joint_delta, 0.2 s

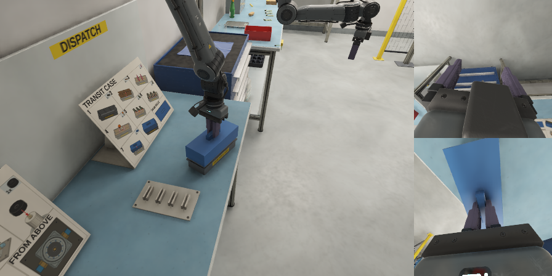R joints -32 85 -43 111 -16 -24 11, 102 -462 121, 0 1 -100, -99 14 0, 15. L joints 7 3 13 93 9 -101 -21, 461 363 211, 0 0 -100, 0 -100 0, 94. Torso joints 733. Base. Camera 461 -1116 708, -39 66 -64, 86 50 -1

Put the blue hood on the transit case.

R501494500495499500496493 B500500500
